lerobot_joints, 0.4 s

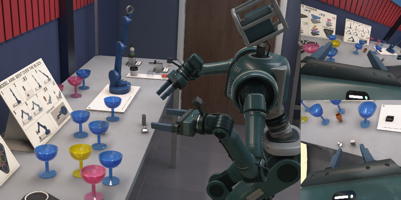R joints 75 13 -66 120 -139 98 64, 441 59 141, 65 32 -69, 44 -90 -1, 54. L joints -5 43 70 106 -82 78 -32, 359 554 231, 96 -27 -7, -27 -96 5, 110. Torso joints 279. Base. Camera 156 1937 798, 16 -93 -34, -98 -18 2
{"right_j1.pos": 74.5, "right_j2.pos": 12.7, "right_j3.pos": -66.4, "right_j4.pos": 119.7, "right_j5.pos": -139.5, "right_j6.pos": 97.5, "right_j7.pos": 63.5, "right_grip.pos": 49, "left_j1.pos": -5.1, "left_j2.pos": 42.9, "left_j3.pos": 69.9, "left_j4.pos": 106.4, "left_j5.pos": -81.6, "left_j6.pos": 78.2, "left_j7.pos": -31.7, "left_grip.pos": 100, "t1.pos": 278.6, "forward.pos": 0.0, "left.pos": 0.0, "turn_left.pos": 0.0}

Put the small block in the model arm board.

{"right_j1.pos": 77.1, "right_j2.pos": 8.2, "right_j3.pos": -77.7, "right_j4.pos": 109.4, "right_j5.pos": -141.5, "right_j6.pos": 94.2, "right_j7.pos": 73.0, "right_grip.pos": 49, "left_j1.pos": -5.1, "left_j2.pos": 42.8, "left_j3.pos": 69.9, "left_j4.pos": 106.5, "left_j5.pos": -81.5, "left_j6.pos": 78.3, "left_j7.pos": -31.8, "left_grip.pos": 100, "t1.pos": 279.2, "forward.pos": -0.1, "left.pos": 0.2, "turn_left.pos": 0.0}
